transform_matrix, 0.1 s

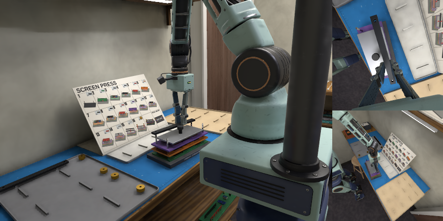R 398 -195 123, 0 3 -100, 99 -15 -1, 19. Base. Camera -140 562 430, 60 -75 -28, -79 -62 -5
matrix: 0.151 0.989 -0.002 0.398 0.988 -0.151 0.028 -0.195 0.028 -0.006 -1.000 0.123; gripper: 0.019
base: 0.000 0.000 0.000

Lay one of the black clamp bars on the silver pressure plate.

matrix: 0.151 0.988 0.001 0.398 0.988 -0.151 0.028 -0.196 0.028 -0.003 -1.000 0.120; gripper: 0.000
